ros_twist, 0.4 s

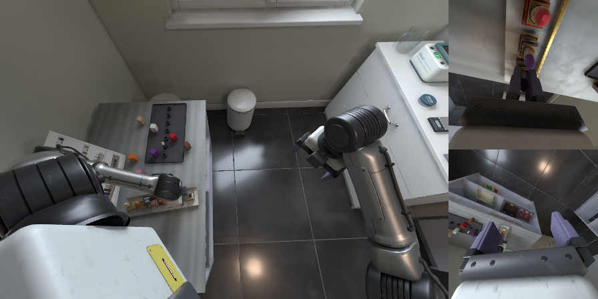R 493 18 382, 0 0 -100, 0 -100 0, 94. L 137 263 74, 1 0 -100, 52 85 0, 12. Base. Camera 198 45 856, 26 30 -92, 76 -65 0

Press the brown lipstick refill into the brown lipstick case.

right_twist: {linear: {x: 0.000, y: 0.000, z: 0.000}, angular: {x: 0.00, y: 0.00, z: 0.00}}
right_gripper: {position: 0.094}
left_twist: {linear: {x: 0.000, y: -0.002, z: -0.001}, angular: {x: 0.00, y: 0.00, z: 0.00}}
left_gripper: {position: 0.026}
cmd_vel: {linear: {x: 0.000, y: 0.000}, angular: {z: 0.000}}
